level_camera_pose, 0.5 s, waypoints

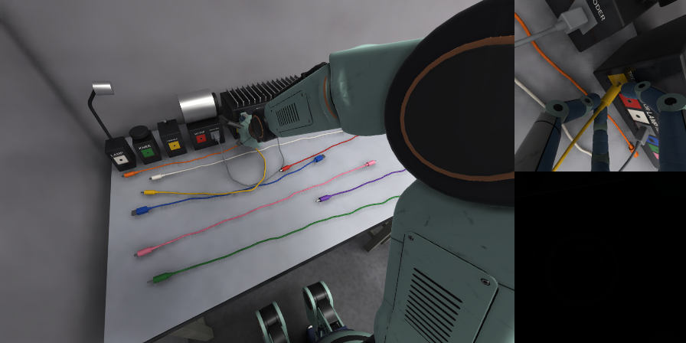R -40 424 538, -29 68 67, 66 -36 66, 20, tips 0 -8 147, 32 19 147, -7 5 147. Base. Camera 466, 0 75 67, 100 0 0
R490606385471568567566464566020t500500500i500500500m500500500 B500500500

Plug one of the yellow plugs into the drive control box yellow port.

R490605384467558574568459561020m501500499 B499500500
